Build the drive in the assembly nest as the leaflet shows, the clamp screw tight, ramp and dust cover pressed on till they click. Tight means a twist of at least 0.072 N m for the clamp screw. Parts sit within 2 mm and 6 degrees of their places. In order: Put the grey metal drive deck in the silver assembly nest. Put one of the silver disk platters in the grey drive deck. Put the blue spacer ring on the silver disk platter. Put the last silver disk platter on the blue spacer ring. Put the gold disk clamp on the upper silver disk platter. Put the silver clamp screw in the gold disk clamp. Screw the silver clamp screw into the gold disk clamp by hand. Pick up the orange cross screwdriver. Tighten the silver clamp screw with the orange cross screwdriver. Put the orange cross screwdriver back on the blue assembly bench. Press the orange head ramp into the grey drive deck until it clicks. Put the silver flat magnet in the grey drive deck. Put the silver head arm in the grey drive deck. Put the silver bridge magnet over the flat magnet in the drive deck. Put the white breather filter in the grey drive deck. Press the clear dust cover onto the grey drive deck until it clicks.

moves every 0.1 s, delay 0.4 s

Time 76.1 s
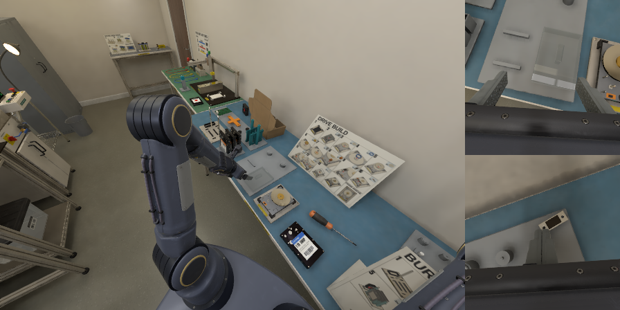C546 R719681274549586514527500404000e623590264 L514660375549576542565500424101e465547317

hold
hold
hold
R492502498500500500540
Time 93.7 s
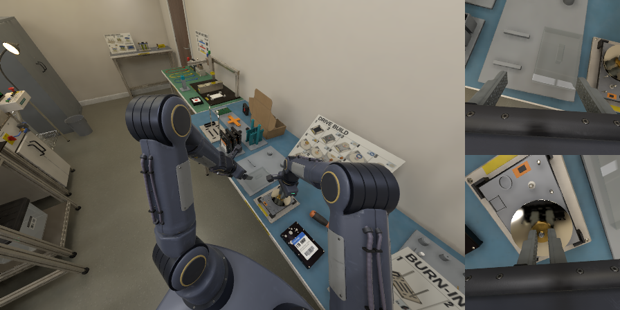C546 R560678351500600500474500597015e557567292 L514659375549576542565500424101e465547316

R501500499500444500500
R500499499500444500500
R500499499500444500500
R500499499500445500500
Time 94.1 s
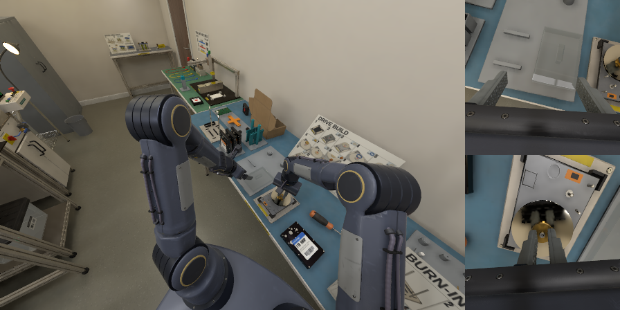C546 R560678350500600500413500550015e565568291 L514659375549576542565500424101e465547316

R500499499500445500500
R500500499500445500500
R500500498500445500500
R500499499500444500500
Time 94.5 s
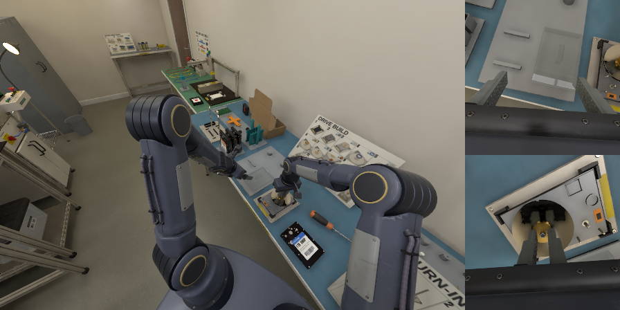C546 R560678350500600500404500472015e573569291 L514659375549576542565500424101e465547316

R500499499500444500500
R500500499500444500500
R500500498500444500500
R500500498500444500500
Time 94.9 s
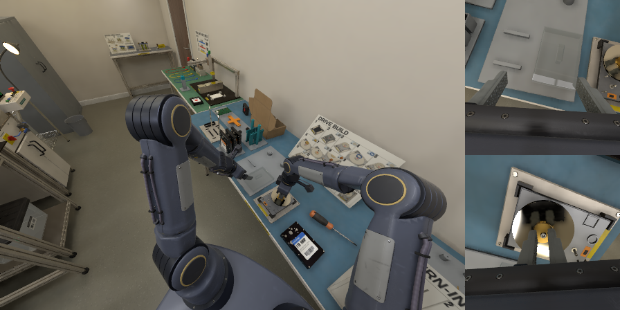C546 R560678350500600500452500412015e580572290 L514659375549576542565500424101e465547316

R501499499500445500500
R500499499500445500500
R500499499500443500500
R500500499500444500500
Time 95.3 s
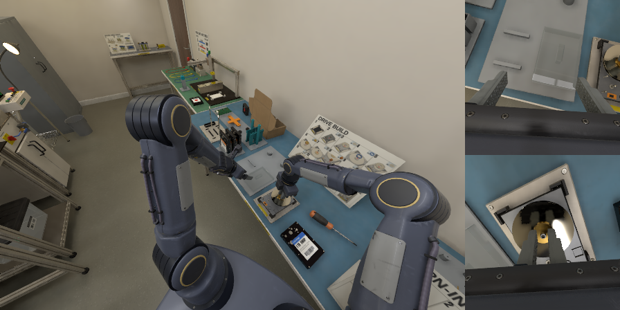C546 R560678350500600500529500404015e587576290 L514659375549576542565500424101e465547316

R500500499500443500500
R500499499500445500500
R500499499500448500500
R500499499500466501500
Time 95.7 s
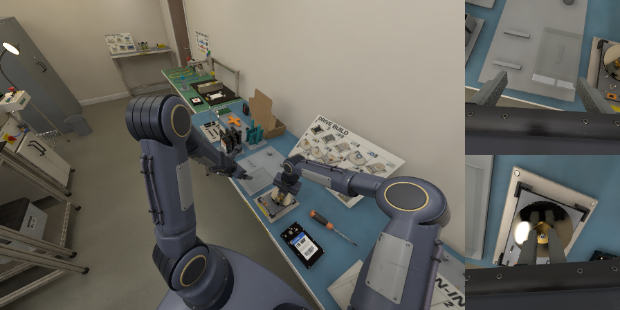C546 R560678350500600500588500453015e592580290 L514659375549576542565500424101e465547316

hold
R500499499500498500500
R499500499501500500485
R500500499
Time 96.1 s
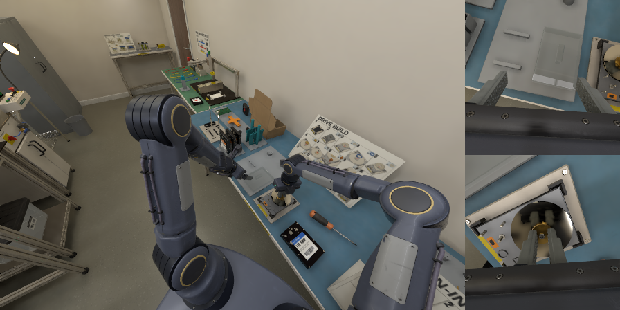C546 R560678350500600500597500526015e596585290 L514659375549576542565500424101e465547316

hold
hold
hold
hold
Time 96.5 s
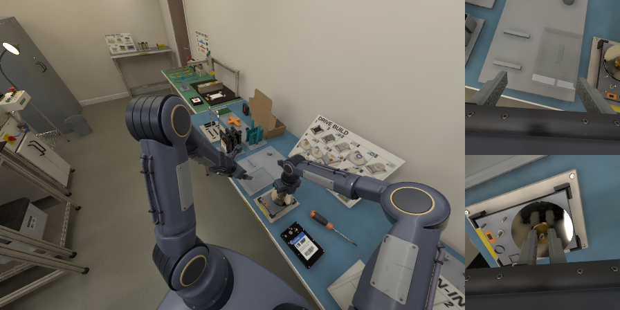C546 R560678350500600500595500531015e597585290 L514659375549576542565500424101e465547316

R501499499500504499500
R501499499500522500500
R500499499500542500500
R500499499500553500500
R500499499500556499500
